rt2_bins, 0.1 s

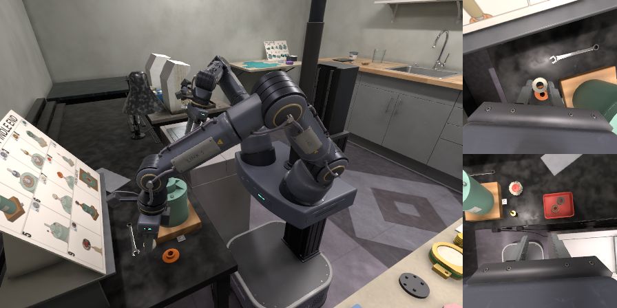R 335 -241 953, 38 0 -93, 0 -100 0, 48. L 592 127 845, 20 -8 -98, -36 -93 0, 30. Base. Camera 609 622 1366, -41 -77 -49, -88 48 0

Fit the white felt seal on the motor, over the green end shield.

0 128 128 128 128 128 128 145 123 121 144 128 128 128 255 128 128 128
